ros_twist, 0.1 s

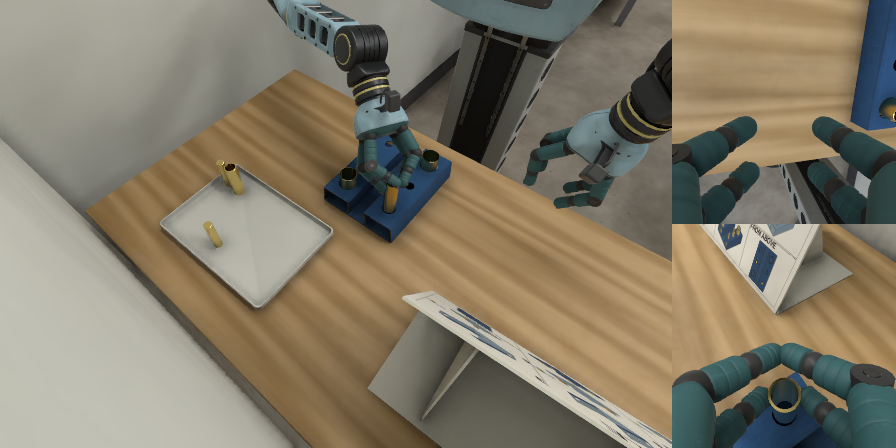R 480 52 125, 42 66 -62, 85 -53 0, 0, tips 18 -7 128, 19 4 127, -19 17 130, -19 -17 130. L 361 252 157, 0 -26 -97, -1 -97 26, 36, tips 19 27 132, 19 -26 131, -19 -26 131, -19 26 132. Base. Camera 840 243 594, -41 -38 -83, -63 77 -3

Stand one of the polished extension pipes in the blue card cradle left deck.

right_twist: {linear: {x: 0.005, y: 0.004, z: -0.024}, angular: {x: 0.00, y: 0.00, z: 0.00}}
right_gripper: {position: 0.000}
right_thumb: {thumb_x: 0.000, thumb_y: 0.000, thumb_z: 0.000}
right_index: {index_x: 0.000, index_y: 0.000, index_z: 0.000}
right_middle: {middle_x: 0.000, middle_y: 0.000, middle_z: 0.000}
right_ring: {ring_x: 0.000, ring_y: 0.000, ring_z: 0.000}
left_twist: {linear: {x: 0.000, y: 0.000, z: 0.000}, angular: {x: 0.00, y: 0.00, z: 0.00}}
left_gripper: {position: 0.036}
left_thumb: {thumb_x: 0.000, thumb_y: 0.000, thumb_z: 0.000}
left_index: {index_x: 0.000, index_y: 0.000, index_z: 0.000}
left_middle: {middle_x: 0.000, middle_y: 0.000, middle_z: 0.000}
left_ring: {ring_x: 0.000, ring_y: 0.000, ring_z: 0.000}
cmd_vel: {linear: {x: 0.000, y: 0.000}, angular: {z: 0.00}}
